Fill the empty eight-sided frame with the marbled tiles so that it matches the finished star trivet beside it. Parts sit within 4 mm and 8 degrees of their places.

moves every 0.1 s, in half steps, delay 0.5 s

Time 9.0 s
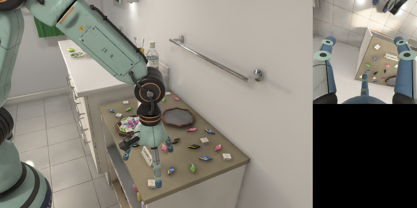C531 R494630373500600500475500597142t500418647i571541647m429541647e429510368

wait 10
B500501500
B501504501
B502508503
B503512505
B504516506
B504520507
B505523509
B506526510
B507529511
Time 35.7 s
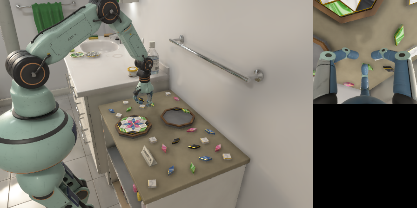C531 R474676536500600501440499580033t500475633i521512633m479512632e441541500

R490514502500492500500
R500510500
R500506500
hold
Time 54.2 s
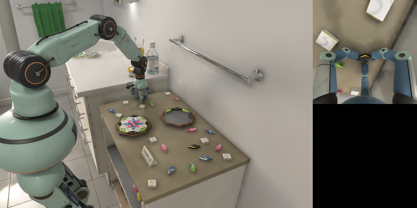C531 R471687568500600499488501599033t500475633i521512633m479512633e436564516

Ri495497500m505497500
Rt500503500i495497500m505498500
Rt500500499i498499498m502499498
Rt500502497i495497496m505497496
Rt500504496i492496494m508496494
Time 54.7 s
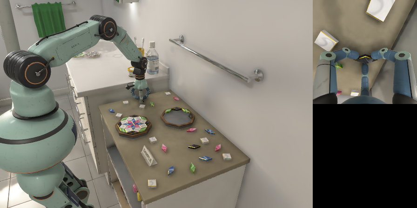C531 R471687568500600499488501599028t500479633i519511633m481511633e436564516

hold
hold
Rt500502499i494501497m505497497
hold
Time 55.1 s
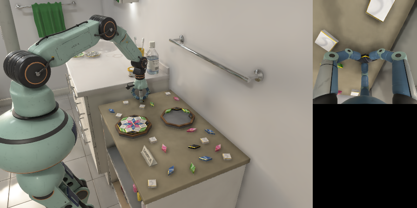C531 R471687568500600499488501599023t500481633i517509633m482510633e436564516

hold
R501492501m506497497
R501484501
R503476497
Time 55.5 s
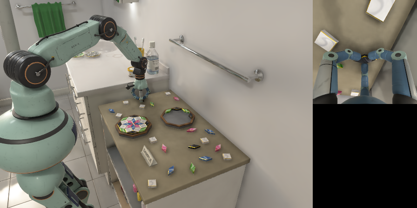C531 R471687568500600499488501599022t500481631i517507632m483509632e436564516

R505470488500504500500i494501498
R517464472500510500500
R530466455500518500500
R546476434500526500500i494501497
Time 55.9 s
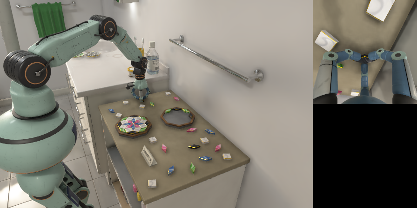C531 R471686568500600499488501599022t500481631i517508632m482509632e436563516

R559488416500532500500m507497496
R565496407499536501500t500501500
R566498406499536501500
R567498402500538500500m507496496
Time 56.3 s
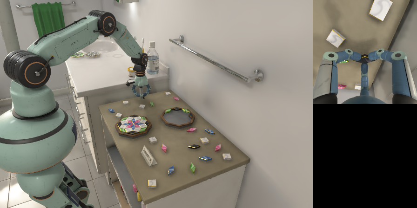C531 R474679564500600500493500600022t500481631i516508632m482509632e437555512

R563496403500536500500
R560498406499534499500
R558504415499532499500
R548510435500524500500
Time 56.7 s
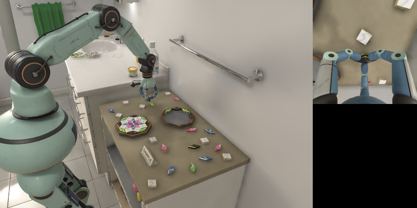C531 R487677545500600500519500598022t500481632i516508632m482509632e446551501

R533514454500516500500
R517512475497510500500
R508506488
R504504496
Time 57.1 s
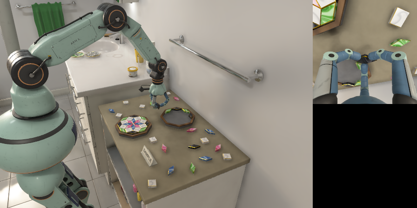C531 R501676525500600500544500590022t500481632i516508632m482509632e454549490

hold
R501502499
hold
hold
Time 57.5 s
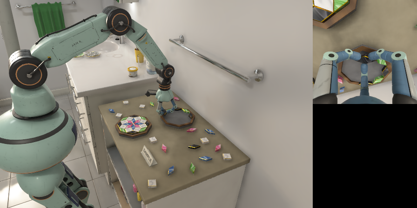C531 R507679516499600500554501584022t500481632i516508632m482509632e457551487

hold
R500504497501494499500
R501506496500490500500
R500508497500494500500
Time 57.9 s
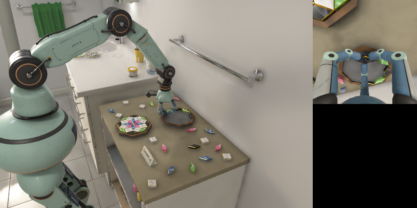C531 R507679515499600499554501584022t500481632i516508632m482509632e458552487

R500510500
R500510500
R501508501
R500508500i495501498m508497496
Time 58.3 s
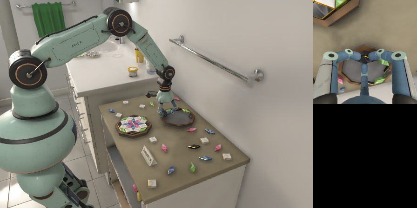C531 R507680515500600500551501586022t500481632i516508632m482509632e458552486

R500508500
R497504500
R494502500
R494500500m508496495
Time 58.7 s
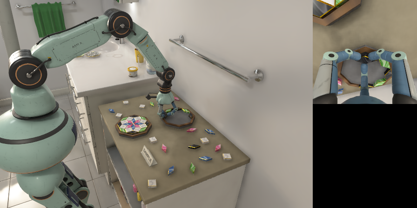C531 R508682515500600500550500587022t500481632i516508632m482509632e458554487

R496498502
hold
Rm508497496
hold
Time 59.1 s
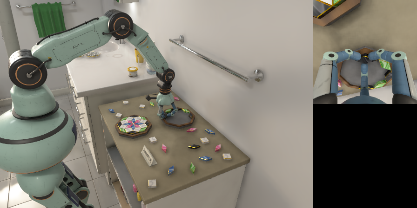C531 R507683515500600500550500587022t500481632i516508632m482509632e459554487

hold
hold
hold
R497500500
hold
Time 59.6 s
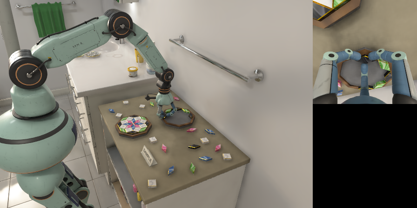C531 R506683515500600500550500587022t500481632i516509632m482509632e458554487

Rt500501499m507497496
Rt500502498i494501497m508496495
Ri493500496m509495494
Rt500502499i494500497m508496496
Rt500501500i498500499m503499499
R497498500t500499500i501501500m499501500
Rt500496500i503502500m497502500
Rt500495500i504502500m497502500
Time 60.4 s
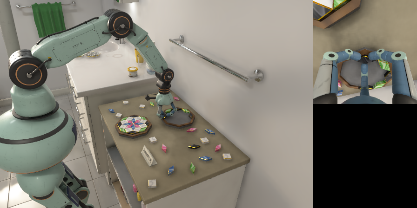C531 R506683515500600500550500587022t500482632i516509632m482509632e458554487

R500494500
R499488501t500498500i502501500m498501500
R493482510500496500500i502501501m500501500
R488478522500492500500t500499501i502501500
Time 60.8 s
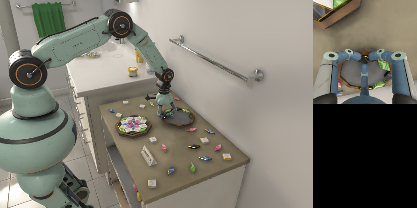C531 R506683515500600500550500587023t500481632i516509632m481510633e458553487

R481480545500486500500t500499501i501501500
R470486570500478500500
R459494593500470500500
R452500604499466501500
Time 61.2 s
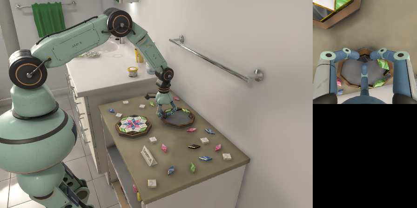C531 R506681515500600500550500587031t500477632i520511632m478512633e457551487

R452508604500468500500
R457516593501470501500
R467522572501476501500
R477524552501484499500
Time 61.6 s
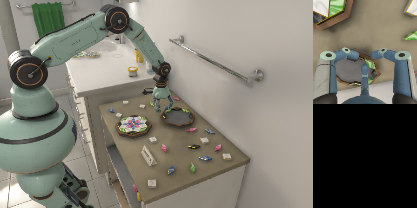C531 R500677527500600500537500593033t500476633i521512632m478512633e452551495

R487520526501492499500
R495512509501496501500
R500506500
R501504499
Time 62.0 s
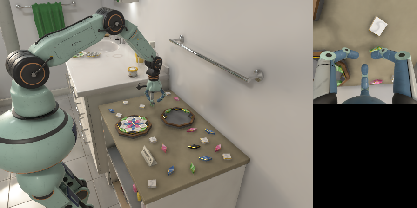C531 R490680549500600499514501599033t500476633i521512632m478512633e446558506

hold
hold
hold
R500506497500504500500
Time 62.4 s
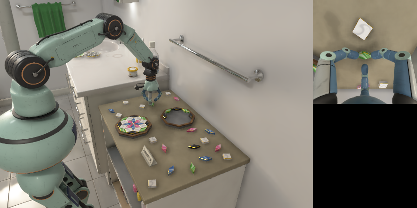C531 R488683554500600499508501600033t500476633i521512632m478512633e445561508

R500512497500506500500
R501516499
R501516501
R500512500
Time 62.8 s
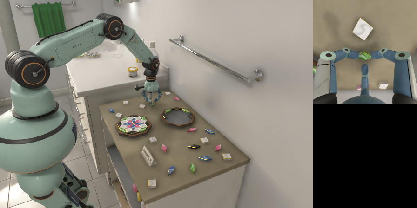C531 R488684554499600500508500600033t500476633i521512632m478512633e445561508

R499508499
hold
hold
Rt500505500i496498500m505498500
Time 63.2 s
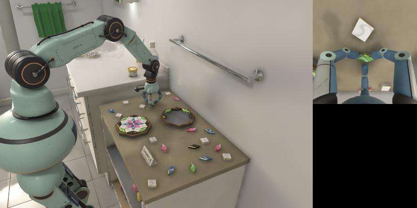C531 R488687553499600500511500599033t500476633i521512632m478512633e446564508

hold
Rt500505500i496498500m504497500
Rt500503500i496498500m504497500
Rt500499499i498499499m502499499
Rt500501498i496498497m505497497
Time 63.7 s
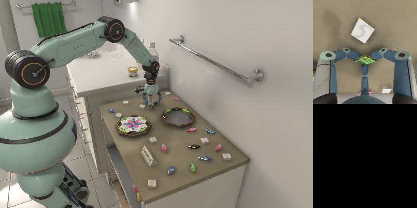C531 R488688553499600500511500599033t500476633i521512632m479512633e446564508

Rt500504496i493496495m508496494
Rt500505497
hold
Rm507496496
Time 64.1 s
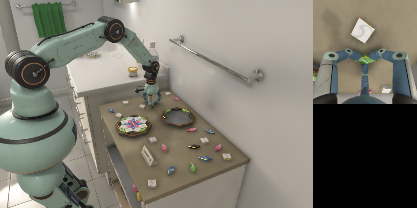C531 R488687553500600500511500599024t500480633i518510633m482510634e446564508

Ri492499496
hold
hold
R501492501
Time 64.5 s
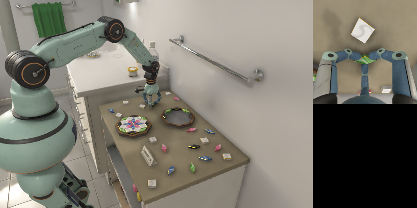C531 R488688553499600500511500599023t500480632i518508632m483510632e446564508

R501484501
R503474494
R506468484500498500500
R519464464500494500500
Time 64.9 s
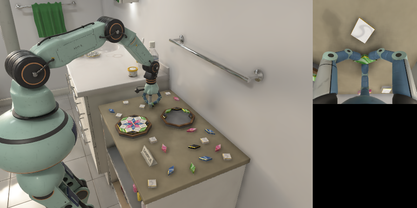C531 R488688553499600500511500599022t500481632i517508632m483510632e446564508

R531468439500488500500
R544476413500482500500
R551486395499480501500
R557492387499478499500
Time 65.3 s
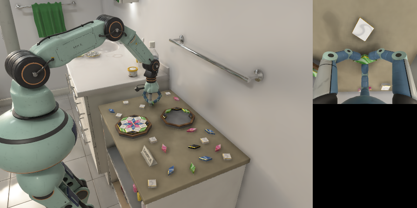C531 R488683552500600500511500599023t500481632i517508632m483510632e446560506

R555498385499478499500
R550500391499480501500
R543504399499480501500
R537510423499484499500
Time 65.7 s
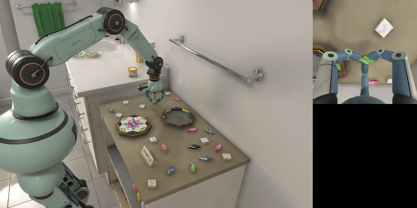C531 R496677537500600500500500600022t500481632i517508632m483510632e451552496

R528516448499490499500
R516514474i492500495m506495496
R508508491500498500500
R503504497
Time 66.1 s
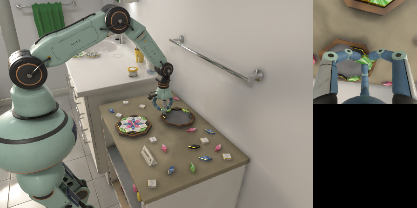C531 R508677513499600500484500599022t500481632i517508632m483510632e458549483

R500504500499500499500
hold
hold
hold
